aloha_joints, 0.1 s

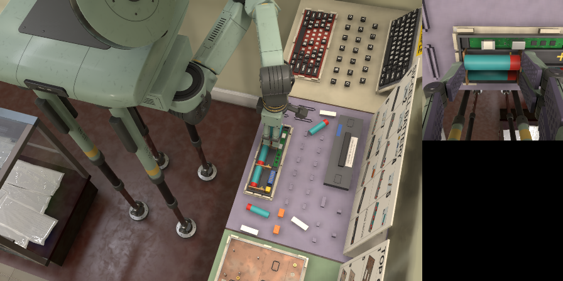R joints -76 111 57 136 52 96 -69, 493 -8 874, 0 0 -100, 0 -100 0, 64. Torso joints 496. Camera 655 -615 1991, -26 41 -87, 94 32 -12
[-1.319, 1.930, 0.988, 2.367, 0.906, 1.682, -1.197, 0.54, 0.496]

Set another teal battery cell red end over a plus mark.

[-1.320, 1.925, 1.001, 2.379, 0.919, 1.671, -1.199, 0.49, 0.496]
